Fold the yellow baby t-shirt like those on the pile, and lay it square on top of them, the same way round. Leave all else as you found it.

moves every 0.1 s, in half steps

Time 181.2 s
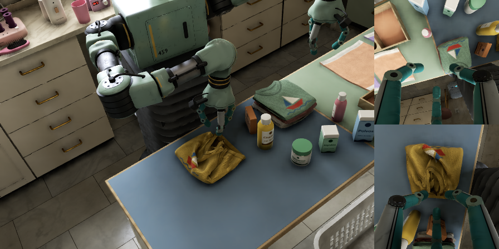C544 R499694445490599492488507599039t500472647i524514646m476514646e439641427 L581659485500600500430500428060t500538647i533481647m467481647e594616552

R512492460512506485500
R510494461510508486500
R511496463508506487500
R509496470505506490500
R505496477504504492500
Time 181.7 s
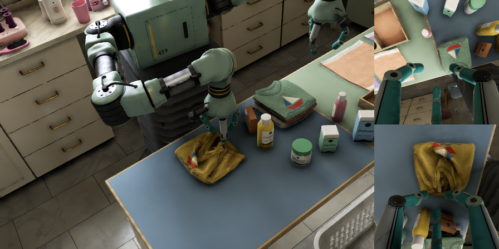C544 R502693437499600499493501600039t500472647i524514646m476514646e435645426 L581659485500600500430500428060t500538647i533481647m467481647e594616552

R504496486
hold
R499498498
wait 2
R496500501502496499500t500502500i499499500m501499500
R496504499504490501500t500507498i492495497m508495497
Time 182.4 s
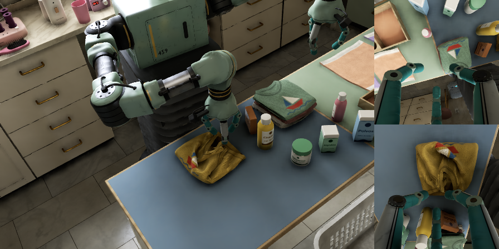C544 R503693436500600500493500600039t500473647i524514646m476514646e434646425 L581659485500600500430500428060t500538647i533481647m467481647e594616552

R493510498507482502500t500502500i498499500m501499500
R493516498509476503500t500507498i492495497m508495497
R493520498511470503500t500498501i502501502m498501502
R493522498514466504500
R493522498514464504500
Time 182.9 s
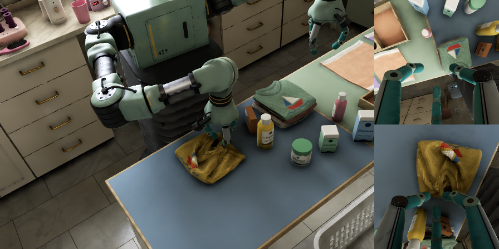C544 R502697436498600506477493597030t500476646i520511646m480511646e434647425 L581659485500600500430500428060t500538647i533481647m467481647e594616552

R493522498514464504500
R493522498512464504500
R495522497512464504500
R496522499512464504500
R496522499514466504500
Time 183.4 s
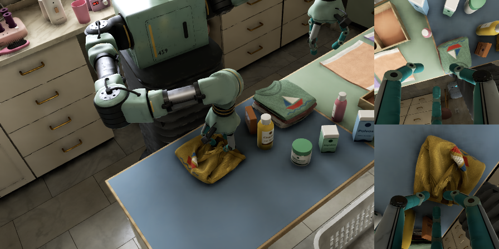C544 R501702435492599514454484587033t500475647i521512647m479512647e436648426 L581659485500600500430500428060t500538647i533481647m467481647e594616552

R496522501509476503500
R496522501
R497522503
R496520501
R497518503
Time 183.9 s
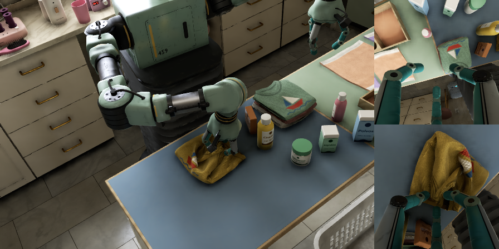C544 R501707435488598517445479581033t500475647i521512647m479512647e437650426 L581659485500600500430500428060t500538647i533481647m467481647e594616552

R496512501
hold
R496502501
hold
hold
